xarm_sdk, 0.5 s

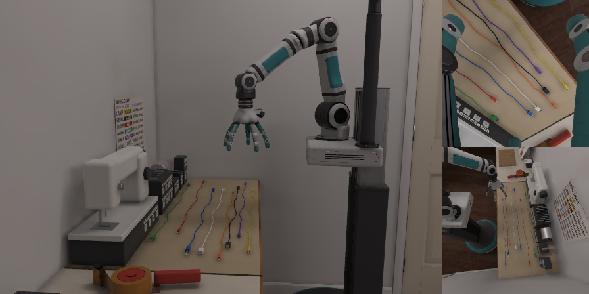R 409 215 327, 0 0 -100, 0 100 0, 158, tips 0 -90 147, 85 -28 147, 53 73 147, -53 73 147, -85 -28 147. Base. Camera 195 1750 561, 20 -97 -15, -98 -20 0
arm.set_servo_cartesian([409.0, 214.7, 326.7, -179.9, 0.0, -180.0])
arm.set_gripper_position(850)
arm.move_thumb(0.0, -89.8, 146.7)
arm.move_index(85.5, -27.9, 146.7)
arm.move_middle(52.9, 72.7, 146.7)
arm.move_ring(-52.9, 72.7, 146.7)
arm.move_little(-85.5, -27.9, 146.7)
base.move(0.0, 0.0, 0.0)

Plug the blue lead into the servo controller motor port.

arm.set_servo_cartesian([408.9, 215.2, 326.9, -179.9, 0.0, -180.0])
arm.set_gripper_position(647)
arm.move_thumb(0.0, -68.8, 151.8)
arm.move_index(61.7, -20.3, 152.2)
arm.move_middle(38.0, 52.9, 152.2)
arm.move_ring(-38.0, 52.9, 152.2)
arm.move_little(-63.9, -20.8, 152.1)
